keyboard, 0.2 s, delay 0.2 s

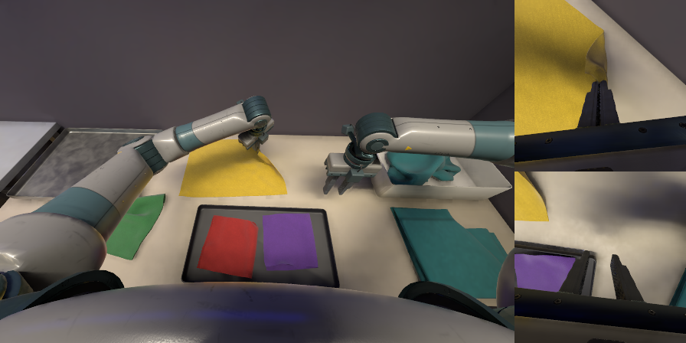R 256 545 298, -1 100 0, 100 1 -4, 39. L -6 576 520, -2 94 35, 72 -23 66, 3. Base. Camera 661, 0 83 56, 100 0 0

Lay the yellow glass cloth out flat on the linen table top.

L> a13 f15 s8 i1 q5 l5 x1
